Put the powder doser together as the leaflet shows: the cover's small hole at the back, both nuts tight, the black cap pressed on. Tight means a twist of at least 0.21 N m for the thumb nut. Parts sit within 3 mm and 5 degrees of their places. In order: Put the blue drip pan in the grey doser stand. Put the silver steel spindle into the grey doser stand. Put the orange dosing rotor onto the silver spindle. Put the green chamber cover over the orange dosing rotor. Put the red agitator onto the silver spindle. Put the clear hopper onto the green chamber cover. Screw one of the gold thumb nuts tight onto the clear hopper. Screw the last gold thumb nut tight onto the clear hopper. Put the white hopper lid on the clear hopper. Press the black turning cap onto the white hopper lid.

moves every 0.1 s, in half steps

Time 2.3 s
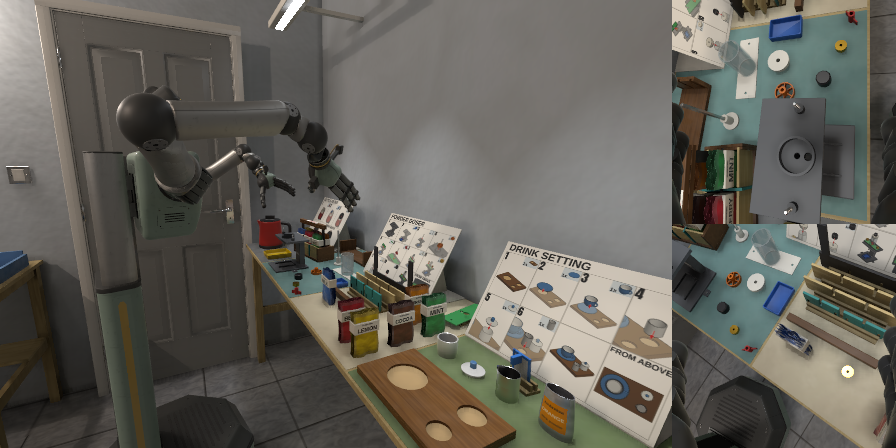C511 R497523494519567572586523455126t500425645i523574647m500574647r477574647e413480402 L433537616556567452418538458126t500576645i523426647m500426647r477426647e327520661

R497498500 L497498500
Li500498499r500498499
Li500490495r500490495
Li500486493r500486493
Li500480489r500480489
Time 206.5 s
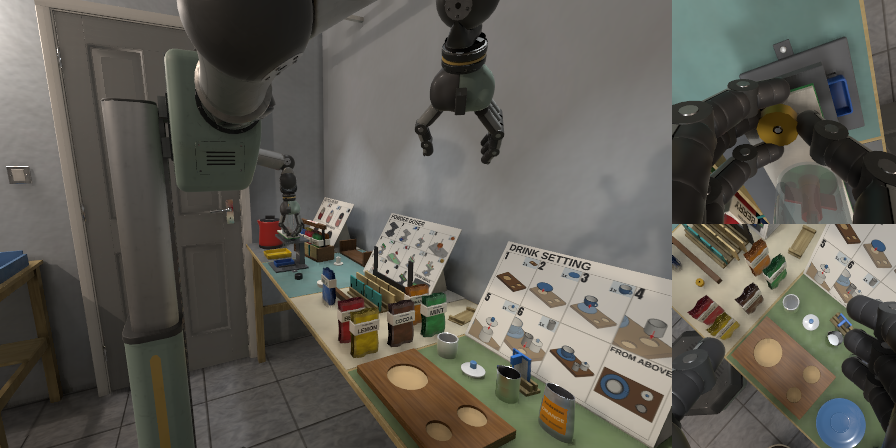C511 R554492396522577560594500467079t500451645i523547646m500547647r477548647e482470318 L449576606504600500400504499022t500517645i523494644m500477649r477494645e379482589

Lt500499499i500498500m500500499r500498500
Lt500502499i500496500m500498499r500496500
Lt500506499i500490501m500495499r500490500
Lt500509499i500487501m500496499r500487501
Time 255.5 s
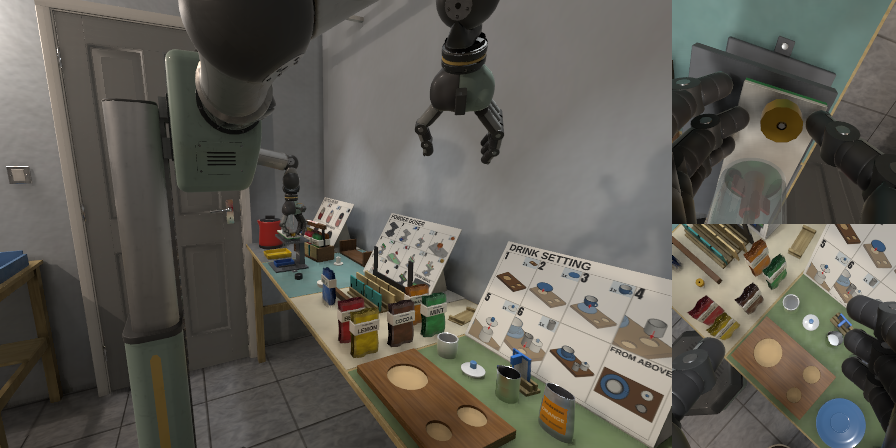C511 R554492396522577560594500467079t500451645i523547646m500547647r477548647e482470317 L449576607500600500423500436033t500522645i523459647m500470647r477459646e382484590

Lt500478495m500517496
Lt500475490m500517495
Lt500475488m500516495
Lt500476487
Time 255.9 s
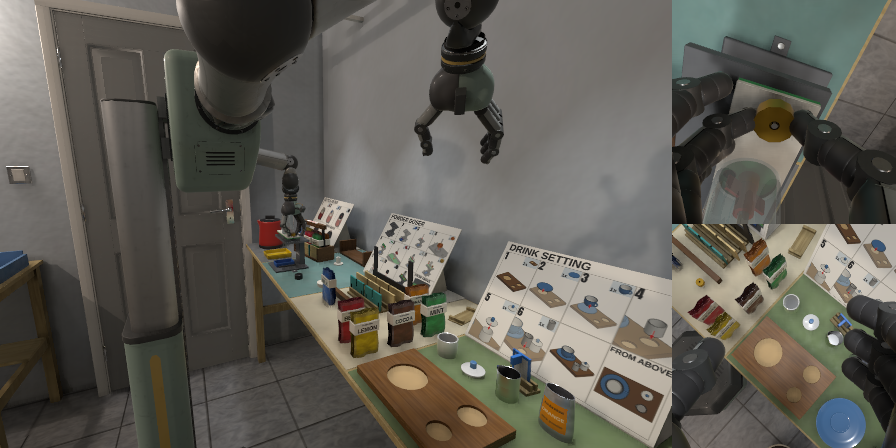C511 R553492396522577560594500467079t500451645i523547646m500547647r477548647e482470318 L449576606500600499423499436018t500512645i523459647m500476647r477459646e382484589

hold
L506498505
Lm500515495
Lt500480489m500516495
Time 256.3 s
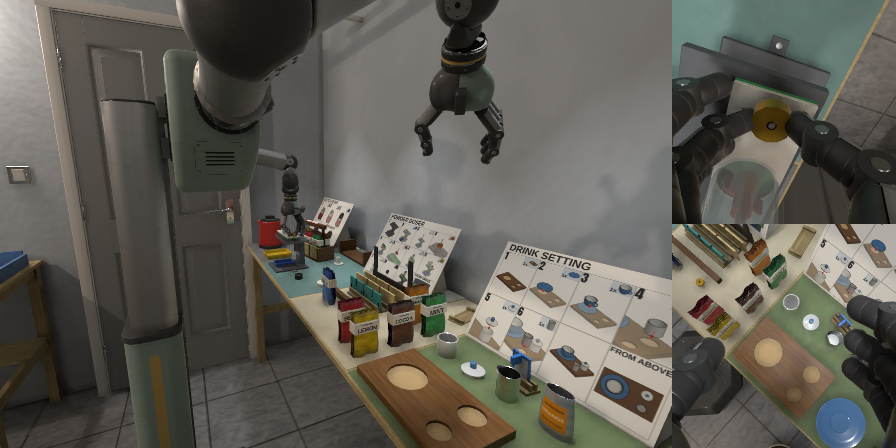C511 R553492396522577560594500467079t500451645i523547646m500547647r477548647e482470318 L448576606499600499423499436016t500509643i523459647m500476647r477459646e382484589

hold
hold
hold
L508498507500512497500
L508498507500524497500
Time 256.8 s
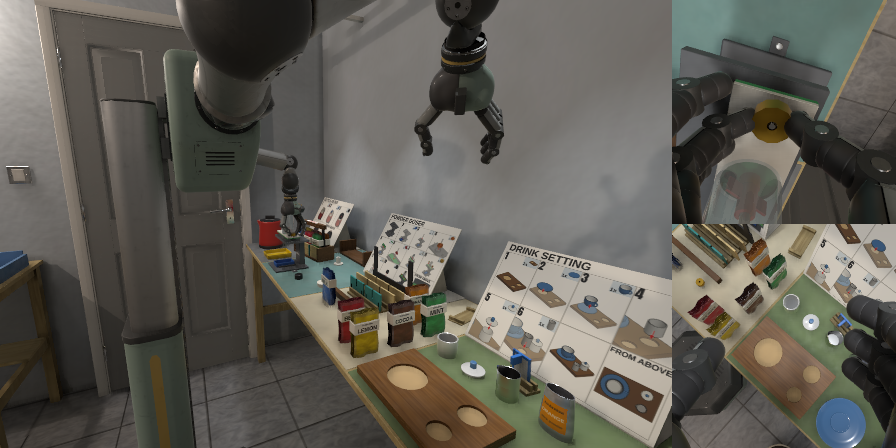C511 R553492396522577560594500467079t500451645i523547646m500547647r477548647e482470318 L448576606500600499420499440015t500509643i523459647m500476646r477459646e382483589

L508498507502528499500
L508498507502530499500
L509498506500532497500
L508498504500530497500
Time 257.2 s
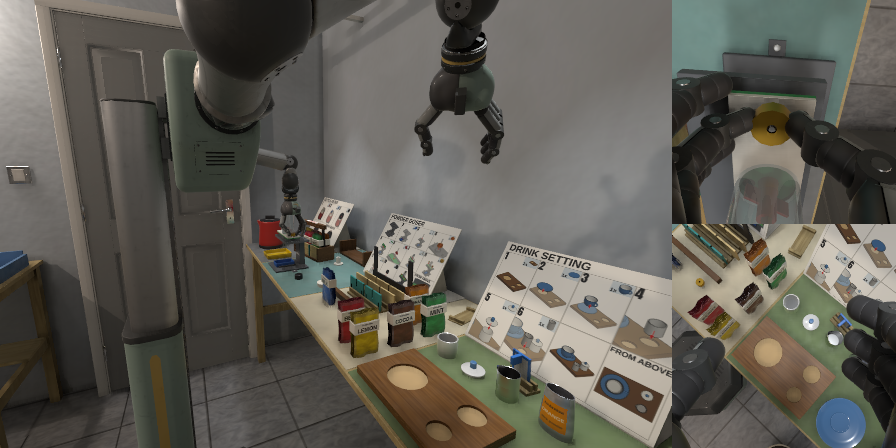C511 R553492396522577560594500467079t500451645i523547646m500547647r477548647e482470318 L448576606499600499410499457016t500509643i523459647m500476647r477459646e382483590

L508498507502520499500
hold
hold
hold
Lt500497497m500493500
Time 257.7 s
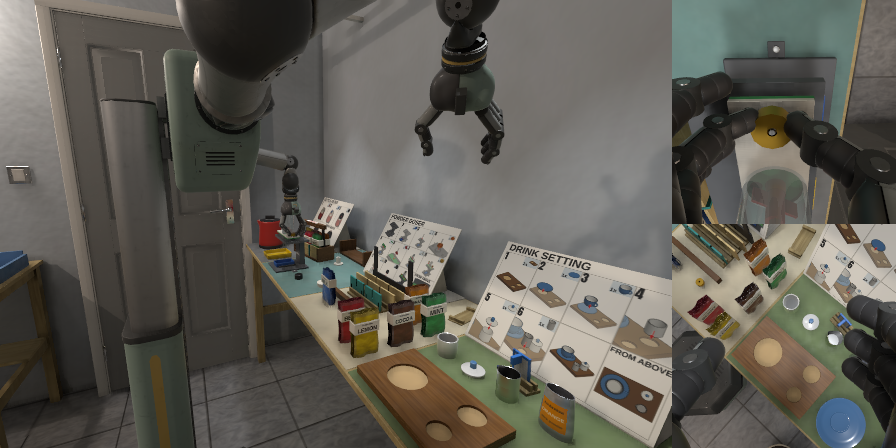C511 R553492396522577560594500467079t500451645i523547646m500547647r477548647e482470318 L448576605499600499406499465014t500509643i523459647m500477646r477459646e383484590

Lt500514500m500489500
Lt500512498m500489500
Lt500510496m500492500
Lt500511496m500499500
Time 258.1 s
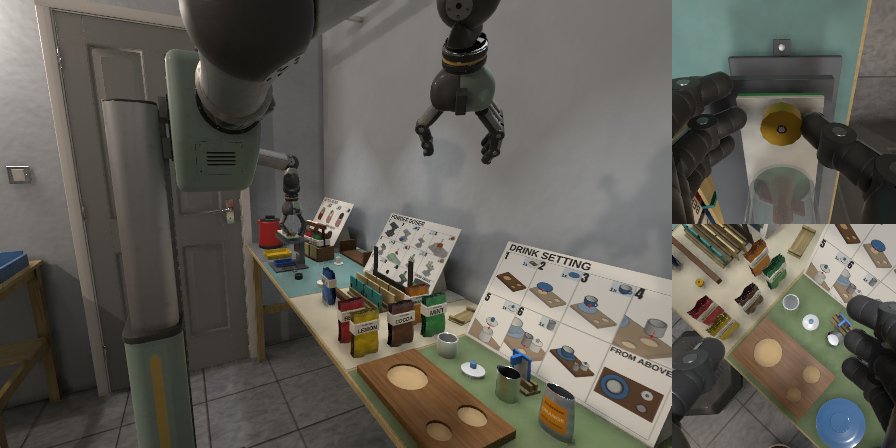C511 R554492396521577560594500467079t500451645i523547646m500547647r477548647e482470318 L450576607500600500406500465036t500521642i523459647m500467646r477459646e383484590

Lt500511497m500503500
Lt500507500m500504500
Lt500500504
Lt500496505
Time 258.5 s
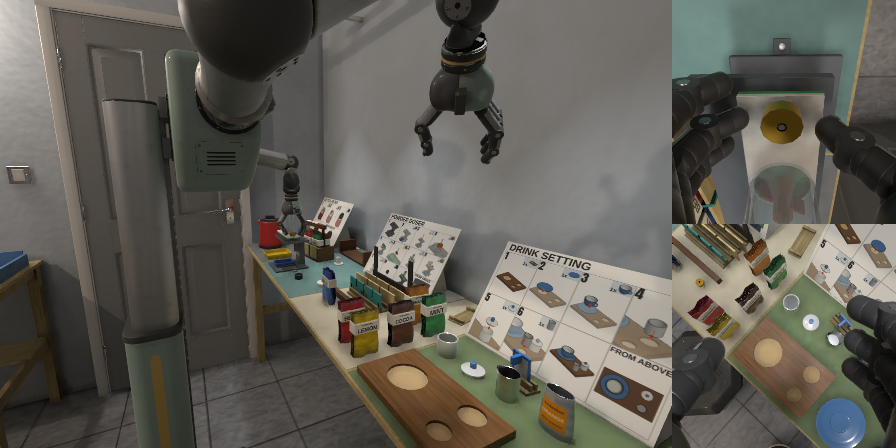C511 R553492396522577560594500467079t500451645i523547646m500547647r477548647e482470317 L449576607500600500406500465042t500530641i523459647m500469646r477459646e383483590

Lt500495504
hold
hold
L498496501500486500500
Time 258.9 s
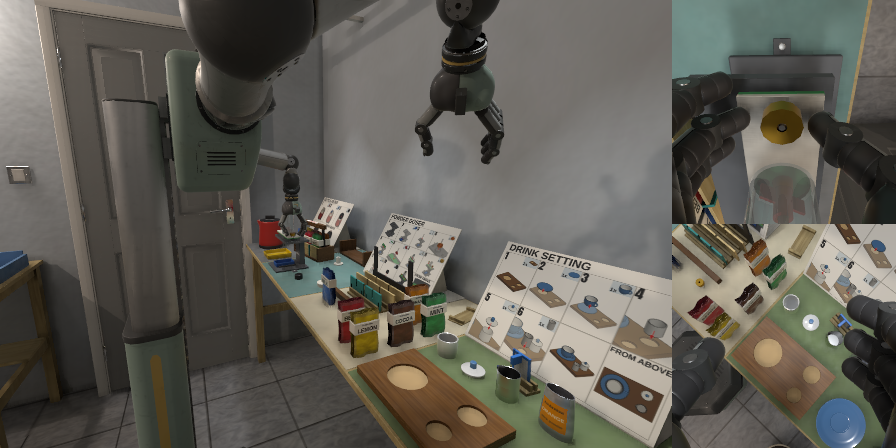C511 R554492396522577560594500467079t500451645i523547646m500547647r477548647e482470317 L450576607500600500406500465037t500525644i523459647m500470646r477459646e383484590

L498494504500472500500
L496496505500468500500
L495500504500468500500
L497500502500470500500
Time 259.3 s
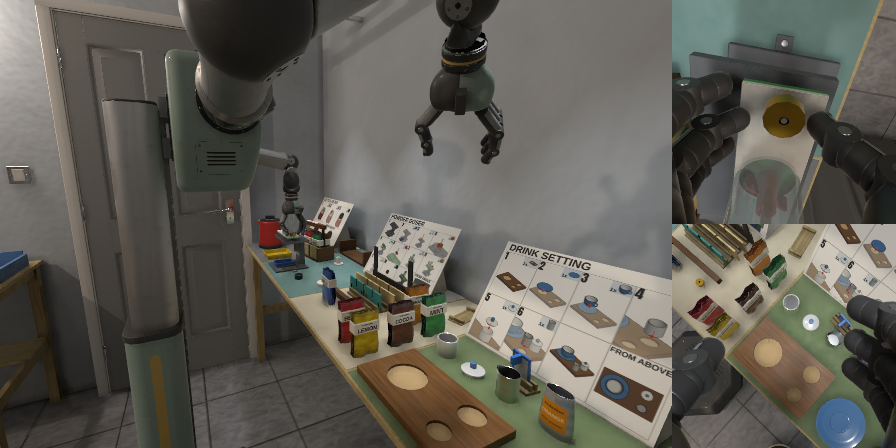C511 R554492396522577560594500467079t500451645i523547646m500547647r477548647e482470317 L449576608500600500415500448037t500525645i523459647m500470646r477459646e383484590

L498500501500474500500
L500500500500484500500
hold
hold
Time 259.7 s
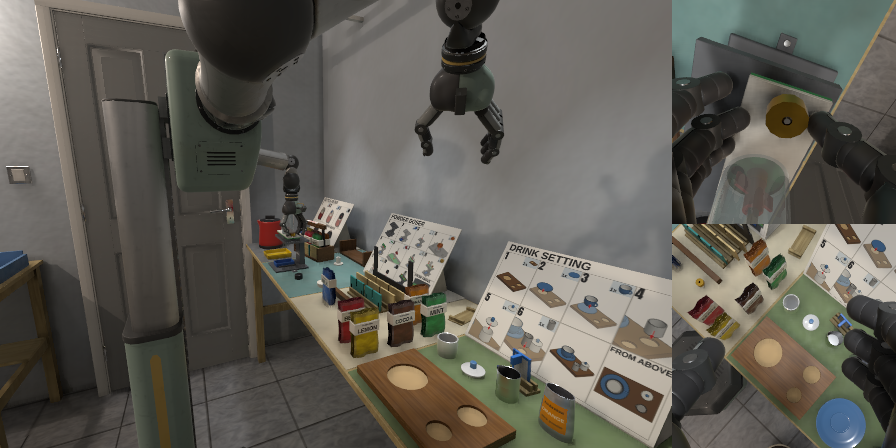C511 R554492396522577560594500467079t500451645i523547646m500547647r477548647e482470317 L449576608500600500424499435037t500525645i523459647m500470646r477459646e383484590

hold
Lt500483499m500508502
Lt500480496m500514497
Lt500479495m500515497
Lt500476491m500516495
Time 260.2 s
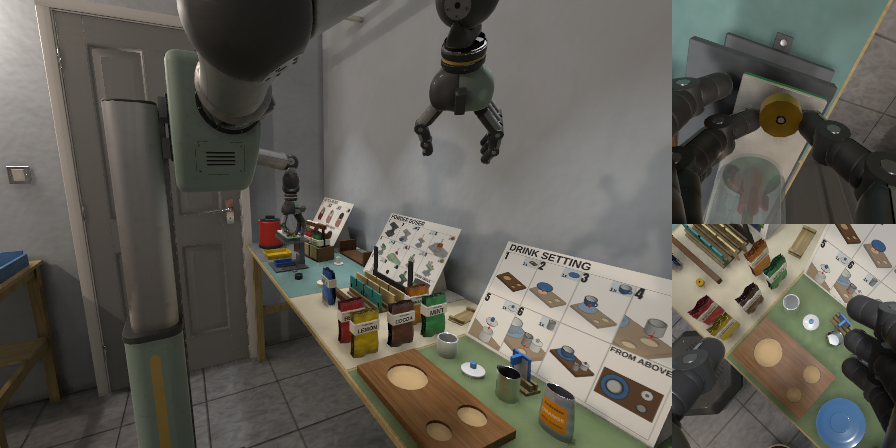C511 R553492396522577560594500467079t500451645i523547646m500547647r477548647e482470318 L449576607499600499424499435022t500517645i523459647m500478646r477459646e383484590

Lt500476490m500516494
Lt500476489
Lm500517494
hold
hold
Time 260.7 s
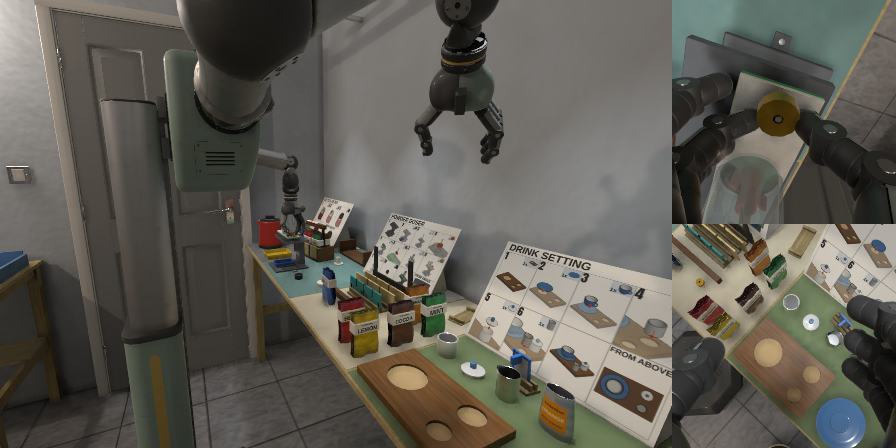C511 R553492396522577560594500467079t500451645i523547646m500547647r477548647e482470318 L448576607499600499424499435021t500516645i523459647m500477646r477459646e383484590

L504498502500506497500
L502498499500512497500
L502498499500518497500
L502498499500522497500
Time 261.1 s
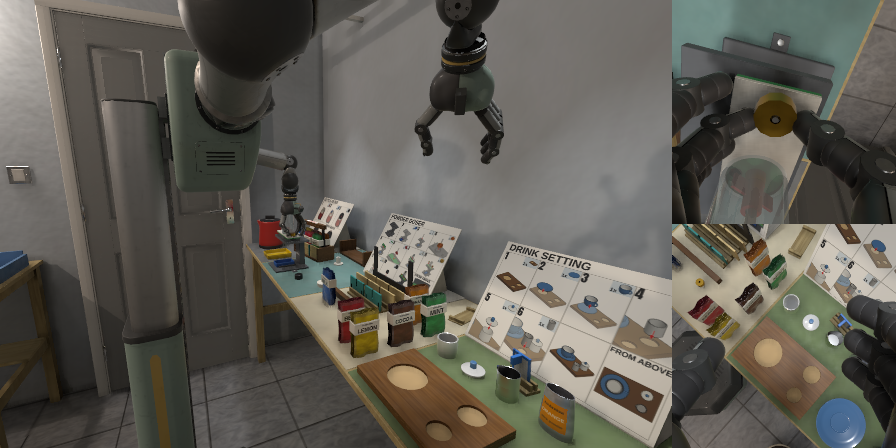C511 R554492396522577560594500467079t500451645i523547646m500547647r477548647e482470318 L448576607500600499418499443020t500514645i523459647m500476646r477459646e382483589

L502498499502526499500
L502498499502526499500
L503498498499516498500
hold
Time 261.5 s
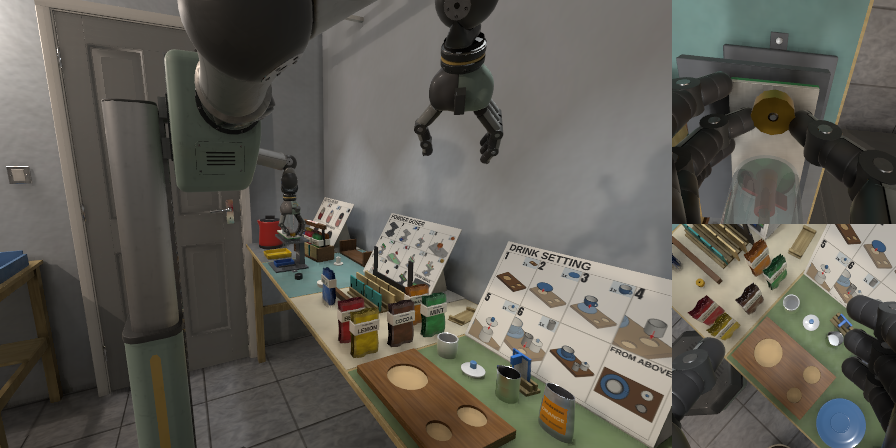C511 R553492396522577560594500467079t500451645i523547646m500547647r477548647e482470318 L447576608500600500411500455019t500512644i523459647m500475646r477459646e381482589

L505498496500502500500
hold
hold
L508498497t500502501i500502500m500500501r500502501
L509498496i500505500r500505501
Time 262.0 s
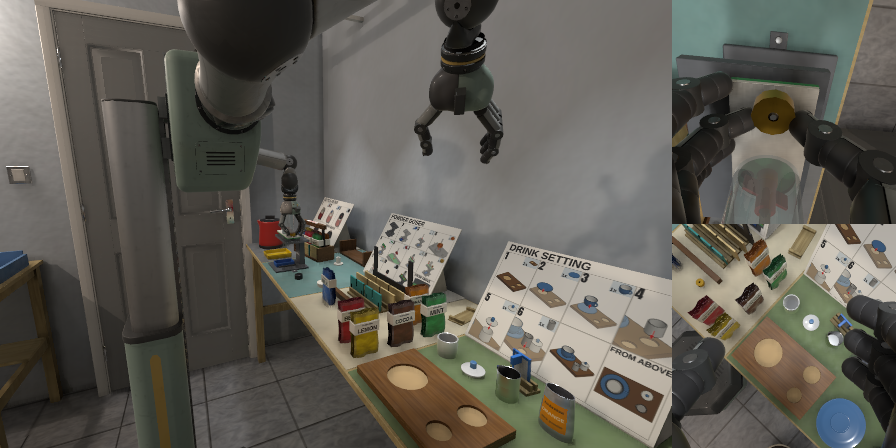C511 R553492396522577560594500467079t500451645i523547646m500547647r477548647e482470318 L447576608499600500411500455019t500512644i523459647m500475646r477459646e382483589

L509500496r500505500
L508500497i500505500r500505500
Li500505500r500505500
L505500496t500498499i500505500m500500499r500505500
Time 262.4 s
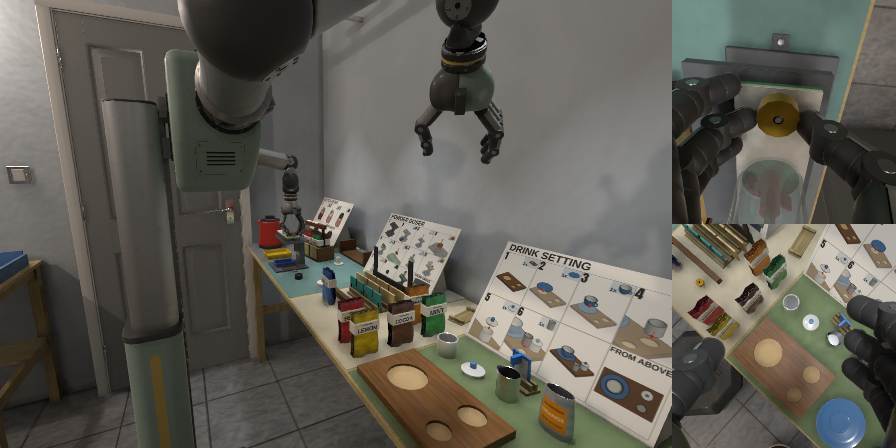C511 R554492396522577560594500467079t500451645i523547646m500547647r477548647e482470318 L448576607499600500410499456024t500517646i523465647m500475647r477465647e382483590

Li500505500r500505500
Li500505500r500505500
Lt500498499i500506500r500505500
Li500506499r500505499
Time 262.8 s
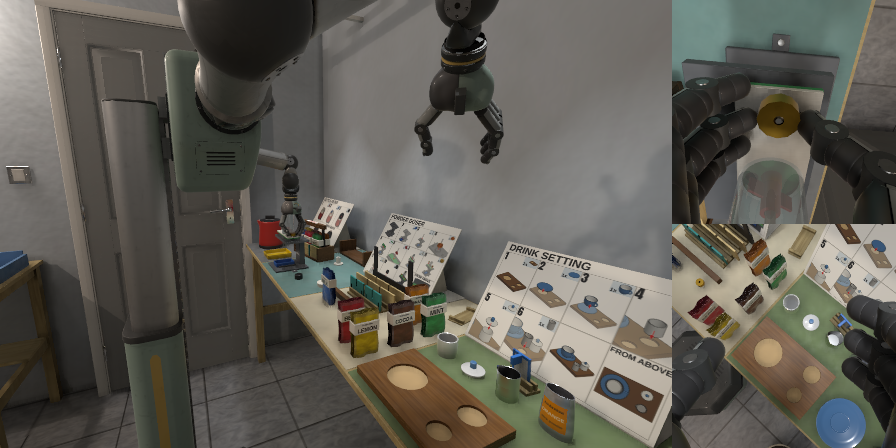C511 R554492396522577560594500467079t500451645i523547646m500547647r477548647e482470318 L449576607499600500410499456025t500517646i523471647m500475646r477471647e382483590

Li500506499r500506499
Lt500498499i500505500r500505500
Li500504500r500504500
Li500504500r500504500
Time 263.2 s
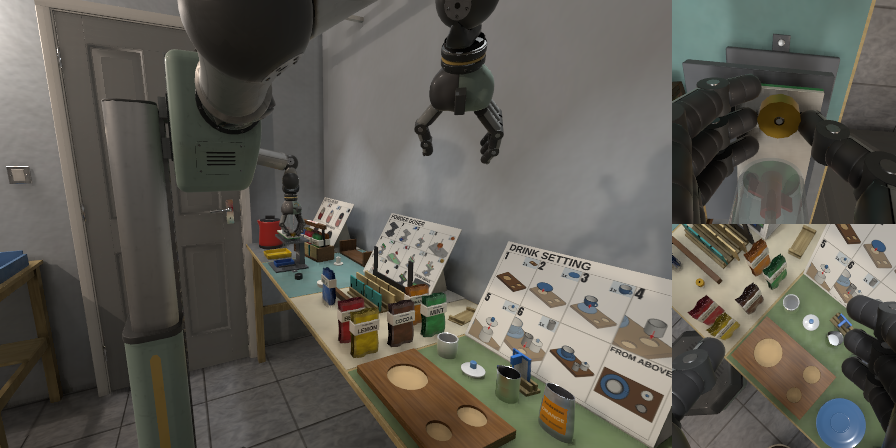C511 R554492396522577560594500467079t500451645i523547646m500547647r477548647e482470318 L449576607499600500410499456025t500518646i523477646m500475646r477476646e382483590

Lt500498499i500505500r500504500
Lr500504500
Lt500499499i500504500r500504500
Li500505500r500504500
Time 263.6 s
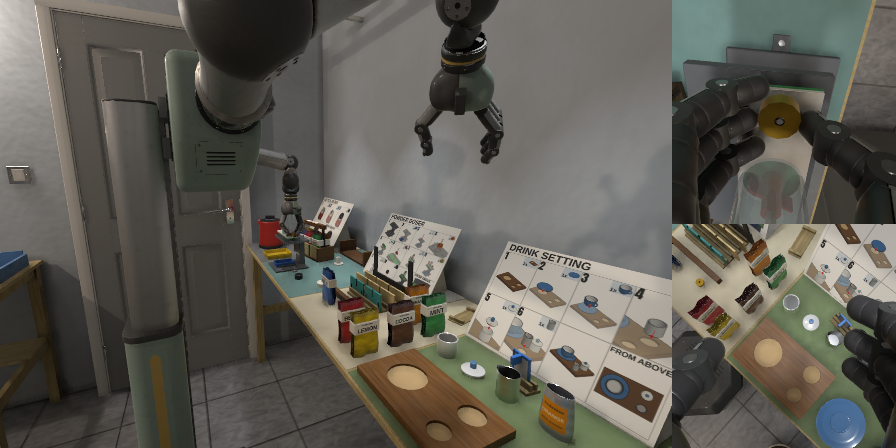C511 R554492396522577560594500467079t500451645i523547646m500547647r477548647e482470317 L449576607499600500410499456026t500518645i523482646m500475646r477480646e382483590

Li500505500r500504500
Lt500499500i500505500r500504500
Lt500499500i500505500r500504500
Li500505500r500504500
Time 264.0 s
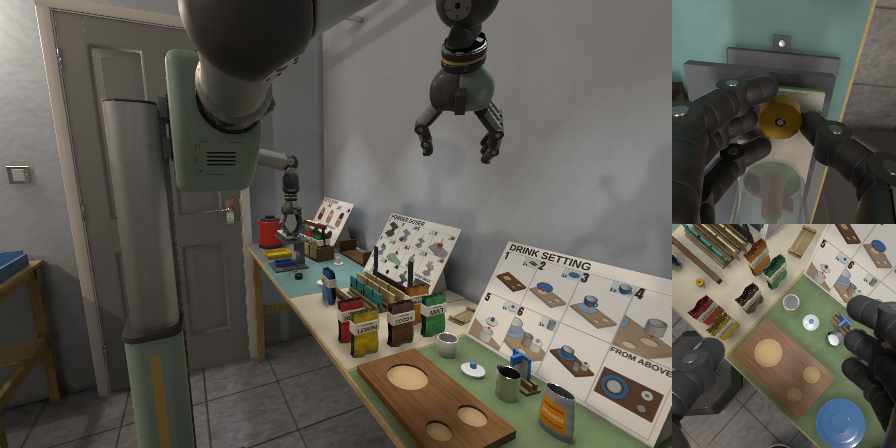C511 R554492396522577560594500467079t500451645i523547646m500547647r477548647e482470318 L449576607500600500410500456027t500519645i523488647m500475646r477486646e382484590

Li500505500r500504500
Li500505500r500504500
Li500505500r500504500
Li500504500r500504500
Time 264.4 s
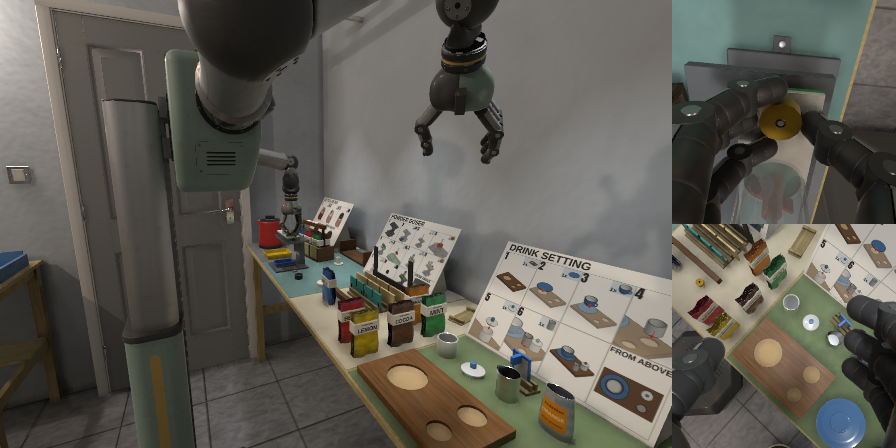C511 R554492396522577560594500467079t500451645i523547646m500547647r477548647e482470318 L449576607500600500410500456027t500520645i523493647m500475646r477490646e382484590

Lr500505500
Lr500505500
Lt500488495i500505497m500505499r500504498
Lt500477489i500511494m500511497r500508495
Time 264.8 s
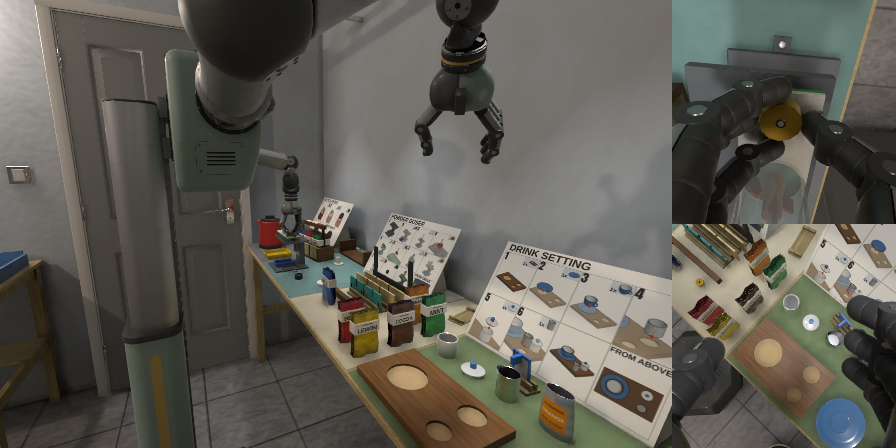C511 R554492396522577560594500467079t500451645i523547646m500547647r477548647e482470318 L449576607500600500410500456026t500519645i523496646m500476646r477495646e382484590

Lt500469483i500515492m500515495r500511493
Lt500472485i500510495m500515495
Li500503499m500518495
Lt500478488i500503499m500516496r500502500
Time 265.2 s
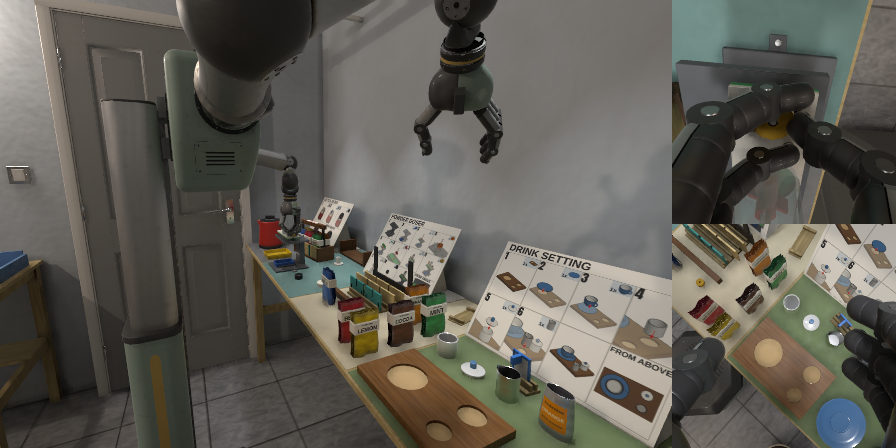C511 R553492396522577560594500467079t500451645i523547646m500547647r477548647e482470318 L448576607499600500410499456017t500510642i523508640m500476646r477505640e382483589

hold
Li500504499m500517495r500501501
Lr500502500
L510498497500506497500t500480489m500517494
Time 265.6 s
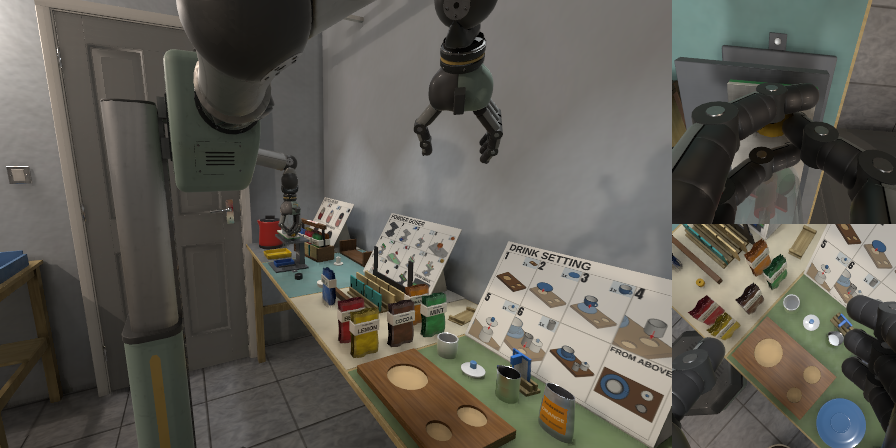C511 R553492396522577560594500467079t500451645i523547646m500547647r477548647e482470318 L447576607499600500410499456013t500508641i523511640m500477646r477507641e382483589

L510496497500534497500r500502499
L510496497499562498500
L512498496499576498500m500518494
L511498494499574498500
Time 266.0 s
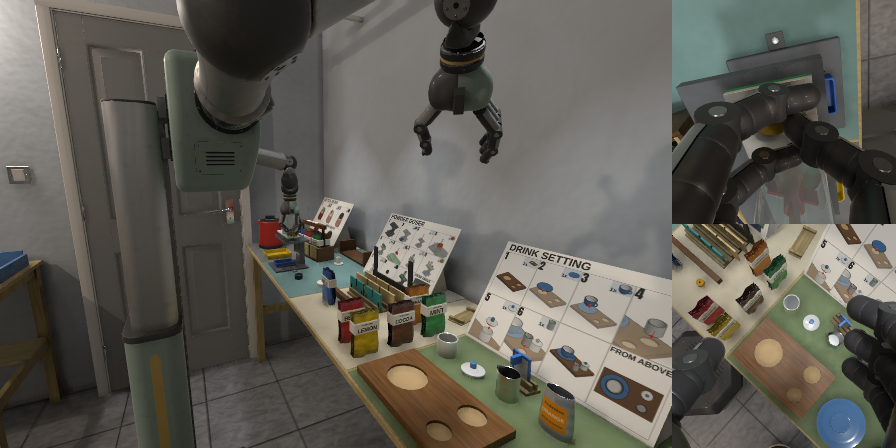C511 R553492397522577560594500467079t500451645i523547646m500547647r477548647e482470318 L448576609500600500400500492014t500508642i523512639m500476646r477508640e382483590

L510498487499548498500i500501500m500520494
Lt500478487m500518495
hold
L507498480497504500500
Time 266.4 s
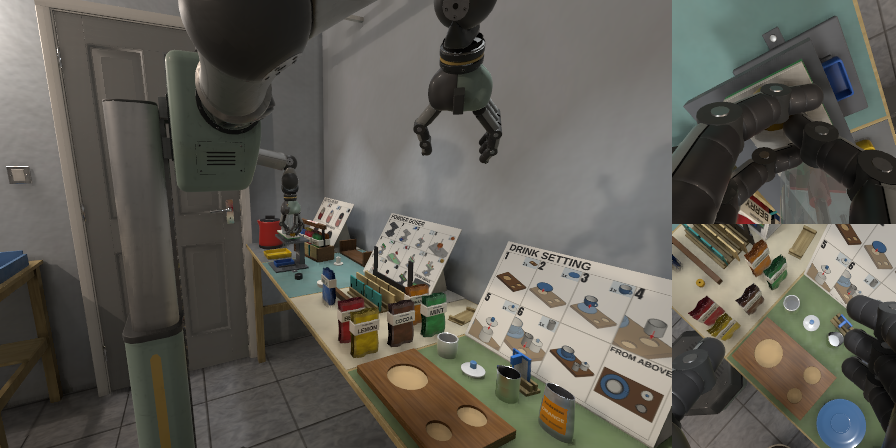C511 R553492397522577560594500467079t500451645i523547646m500547647r477548647e482470318 L448576610500600501401500512015t500509642i523513639m500476647r477508640e382482590

hold
Lt500483491m500515496
L509498478t500494497m500505499
Lt500502500m500498500
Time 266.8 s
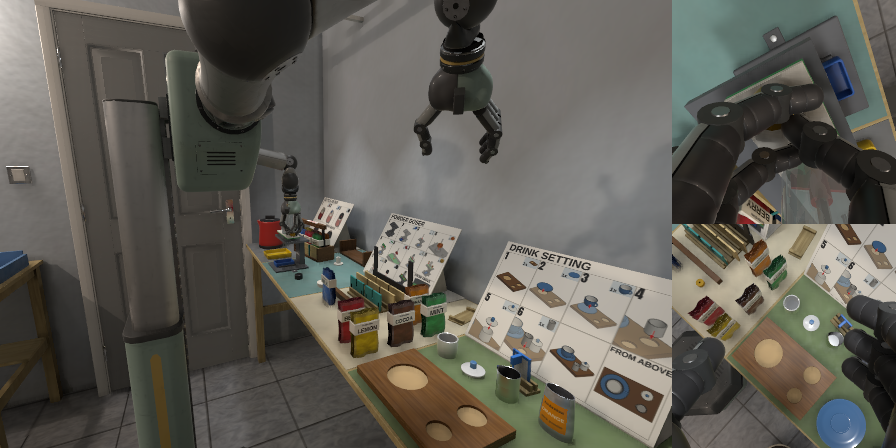C511 R553492397522577560594500467079t500451645i523547646m500547647r477548647e482470318 L448576610500600501401500512013t500507642i523513639m500477647r477508640e382482590

Lt500501500i500499500m500498500r500499500
Lt500499499i500498500m500498500r500498500
L504500489500502500500t500497498i500497500m500499500
Lt500497498i500496501m500497500r500496501
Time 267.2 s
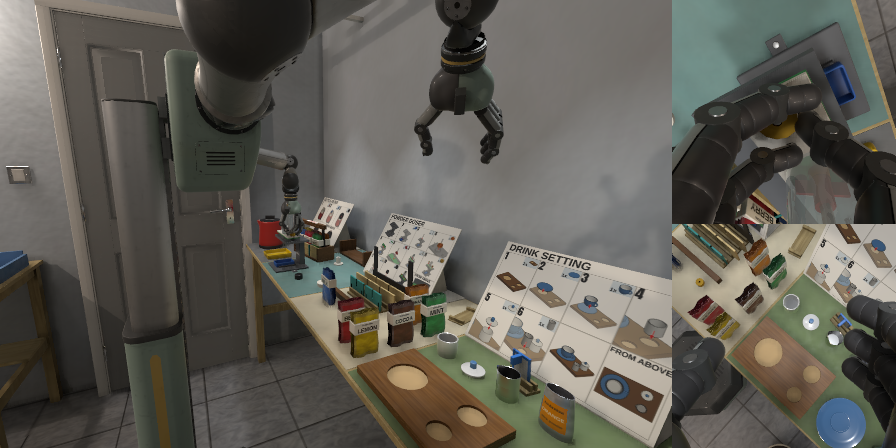C511 R553492396522577560594500467079t500451645i523547646m500547647r477548647e482470317 L449576608500600500401500514025t500516644i523512639m500474647r477507640e382483590

Lt500502499i500487504m500494500r500488504
Lt500508500i500479506m500491500r500481505
Lt500512500i500474506m500491500r500476505
Lm500495499r500479503
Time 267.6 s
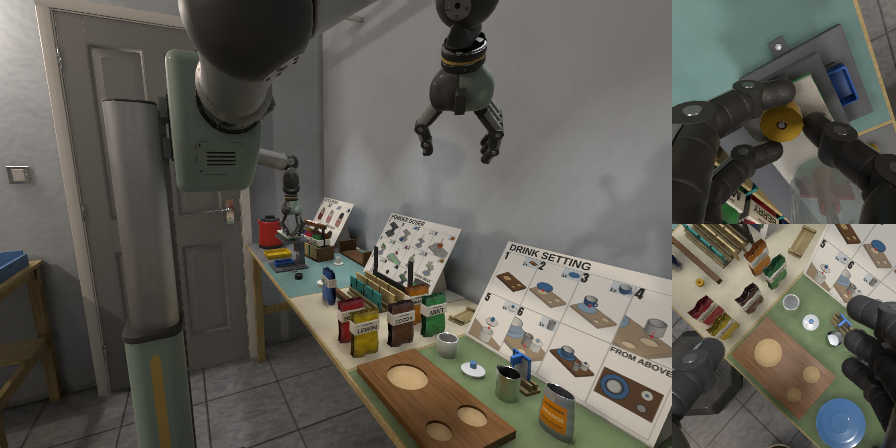C511 R554492396522577560594500467079t500451645i523547646m500547647r477548647e482470317 L450576607500600500401500514039t500523644i523493644m500466647r477490645e383483590

Lt500505501i500483502m500499500r500486502
Lt500501501i500489501m500501500
Lt500499501m500502500
Lm500503500r500498500
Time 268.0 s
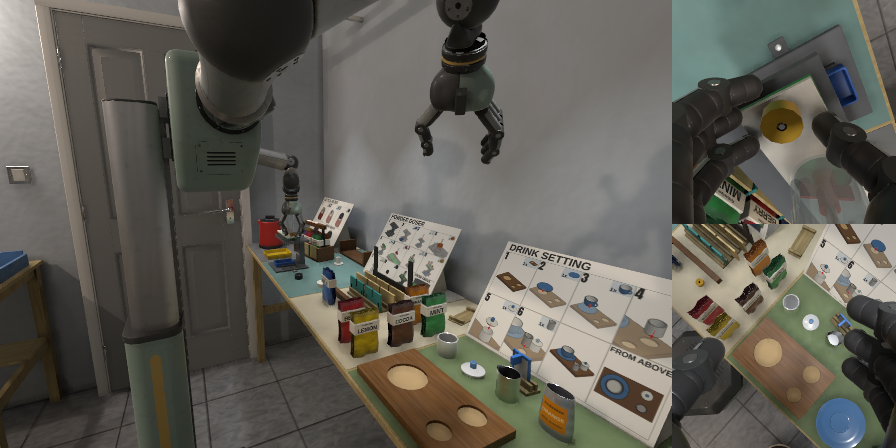C511 R554492396522577560594500467079t500451645i523547646m500547647r477548647e482470317 L449576607500600500401500514045t500528645i523477647m500465647r477476646e383483590

Lm500503500
Lm500503500
Lm500503500
Lm500503500
Lm500503500
Lm500503500
Lm500504500
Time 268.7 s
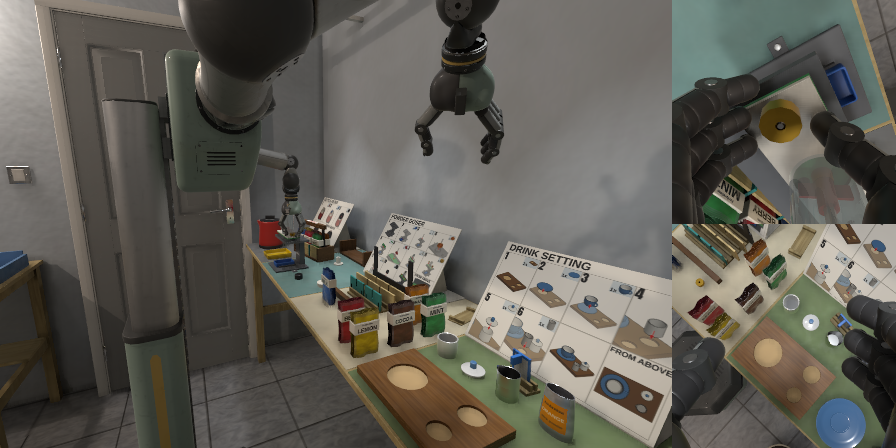C511 R554492396522577560594500467079t500451645i523547646m500547647r477548647e482470317 L449576607500600500401500514038t500527645i523476647m500471647r477475646e382483590

L497498500500496500500
L499498498500474500500m500503500
L499496498500450500500
L499496498500434500500
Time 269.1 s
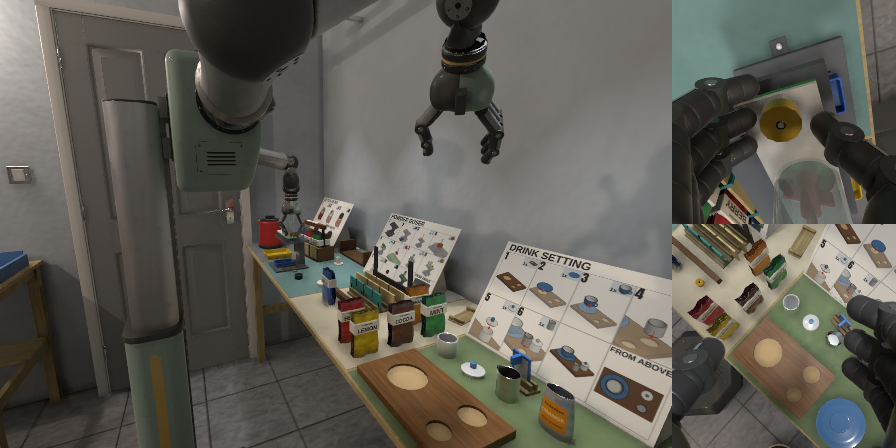C511 R554492396522577560594500467079t500451645i523547646m500547647r477548647e482470317 L449576607500600500401500488035t500527645i523476647m500474647r477475646e382483590

L500498500500426500500
L500500500500420500500
L500500500500422500500
L498500501500452500500
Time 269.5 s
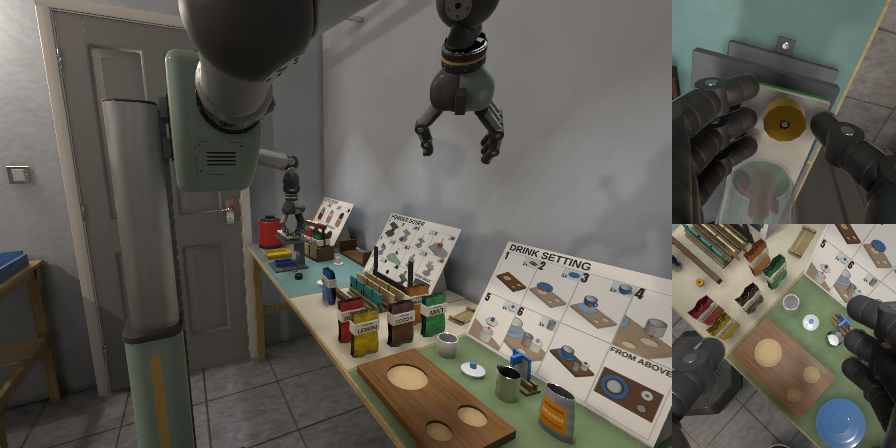C511 R554492396522577560594500467079t500451645i523547646m500547647r477548647e482470317 L450576607500600499419500441035t500527645i523476647m500474647r477475646e383484589

hold
L499500498502498499500
hold
hold
